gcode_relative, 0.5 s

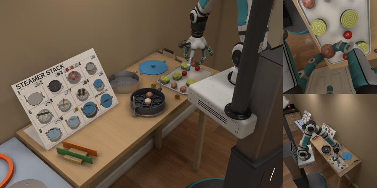R 456 -97 1005, 1 -1 -100, 53 -85 1, 158, tips 0 -119 127, 21 -6 148, 67 93 131, -67 93 131, -21 -6 148. Base. Camera -522 874 1763, 68 -44 -58, -55 -83 -2

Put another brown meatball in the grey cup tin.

G91 G1 X-24.1 Y111.1 Z18.9 A-0.1 B-0.2 C-19.1 S158.1
